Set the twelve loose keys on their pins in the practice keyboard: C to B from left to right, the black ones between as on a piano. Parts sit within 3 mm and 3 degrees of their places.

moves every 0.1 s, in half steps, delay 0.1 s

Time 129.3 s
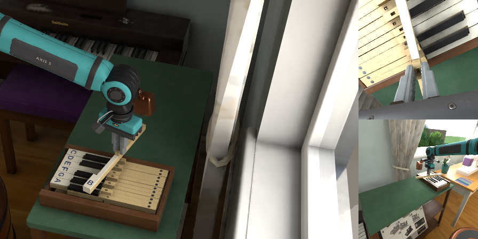C540 R481759514500600500413499550012

R484498432497574499500
R482496433499574498500
R481496431500576500500
R482496431500576500500
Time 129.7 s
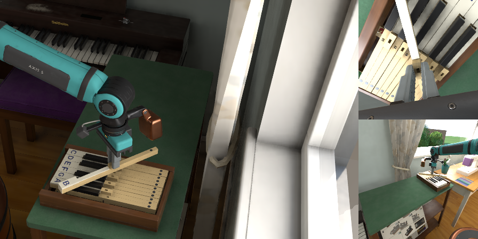C540 R478759501500600500448500585012

R483498430498576499500
R483498432498574499500
R484498439498566500500
R488500448498556500500
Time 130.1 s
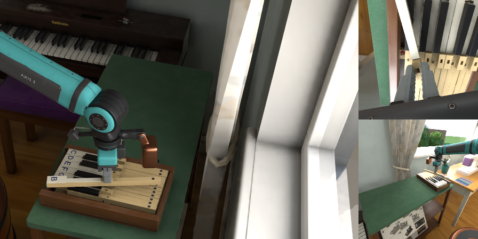C540 R475759487500600500495500600012

R490506464498540500500
R492510479500526500500
R495508491500514500500
R497502496
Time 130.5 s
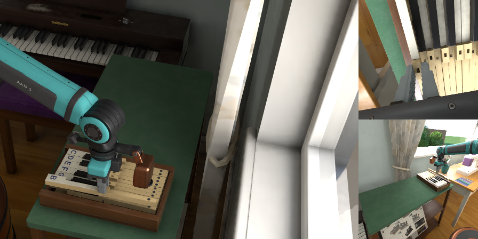C540 R474760481500600500519500598012

hold
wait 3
R497496503
hold
hold
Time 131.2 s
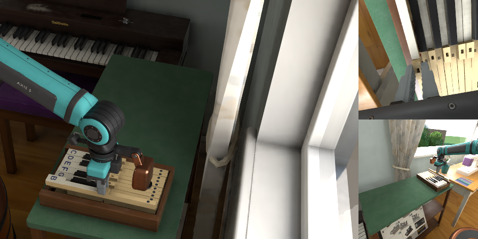C540 R473761480500600500521500598012

R498496502
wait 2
R498498502
R498502500
R498506500
R498508500
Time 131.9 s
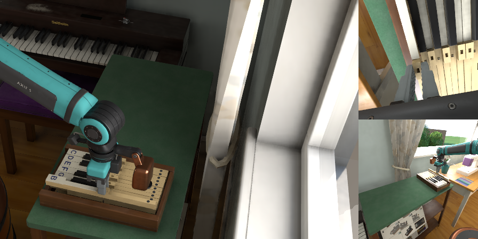C540 R473761480500600500521500598012

R498508502
R498508502
R498508502
R498510500
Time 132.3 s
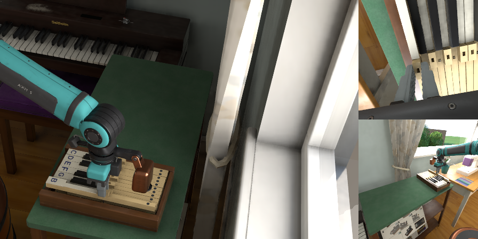C540 R473763480500600500521500598012

R498510500
R498510500
R498510502
R498510502
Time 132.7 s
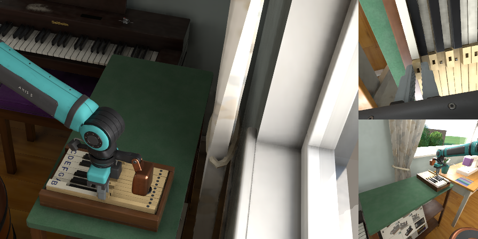C540 R474766480500600500521500598012

R498510502
R498510500
R498510500
R498508502
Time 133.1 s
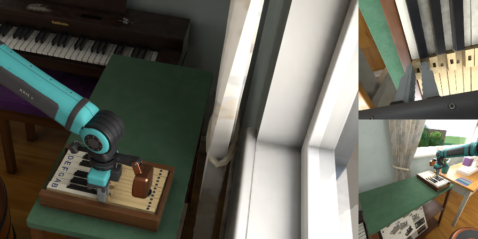C540 R474768480500600500521500598012

R498502502
hold
hold
R498496500500500500514
R498496500500500500505
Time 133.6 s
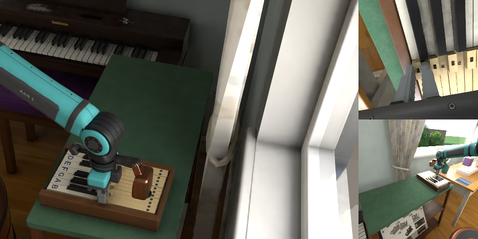C540 R474770480500600500521500598012

hold
R499498504
R498492502
R498480500
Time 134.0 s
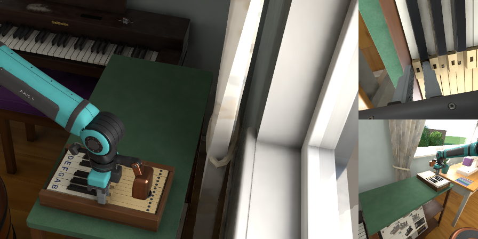C540 R474769480500600500521500598017

R492460502
R482436504
R467416509500500500540
R452404513500500500540
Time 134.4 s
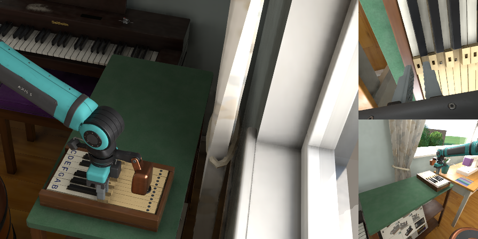C540 R473763481500600500521500598017

R446402514500500500540
R449404511500500500521
R463416508
R480438504
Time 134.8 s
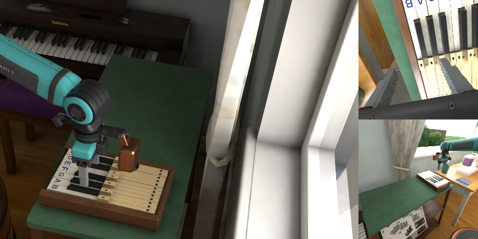C540 R464746483500600500521500598070

R493460504
hold
R498492502
hold
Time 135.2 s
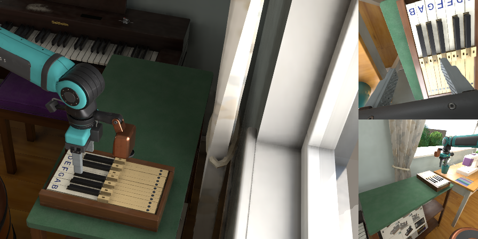C540 R461737483500600500521500598070

hold
hold
hold
hold
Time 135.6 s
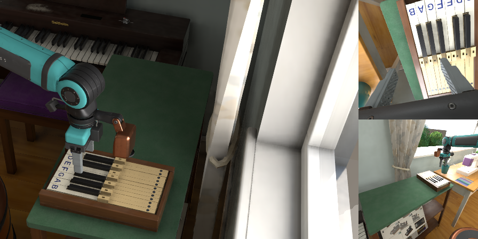C540 R461737483500600500521500598070

hold
hold
hold
hold
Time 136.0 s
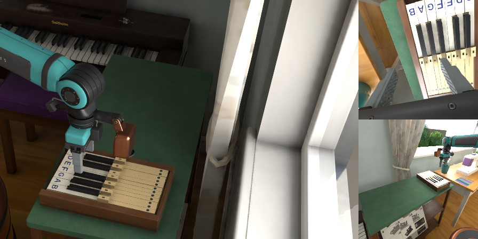C540 R461737483500600500521500598070

done
